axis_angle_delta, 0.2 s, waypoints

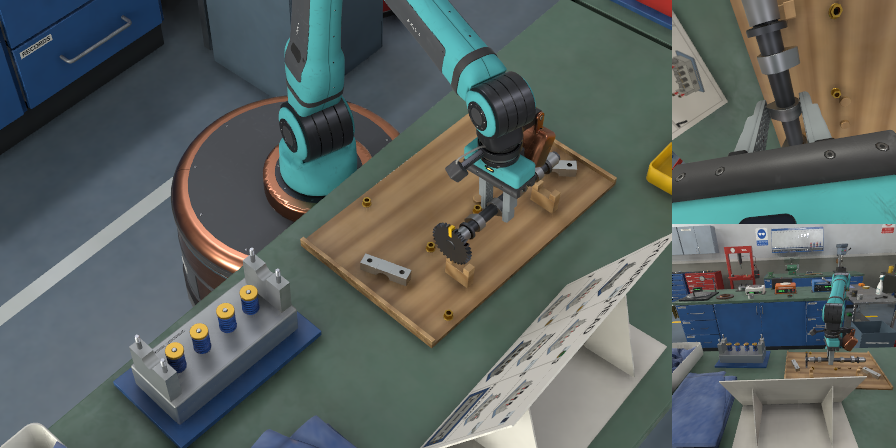R 581 -352 124, 7 -2 -100, -94 34 -8, 35. Camera 888 -1549 1533, -29 57 -77, 90 43 -2

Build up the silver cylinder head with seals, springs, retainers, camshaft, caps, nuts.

position: -2.1 -2.6 6.1; rotation: -0.91 0.01 -0.42 0.1; gripper: 0.0
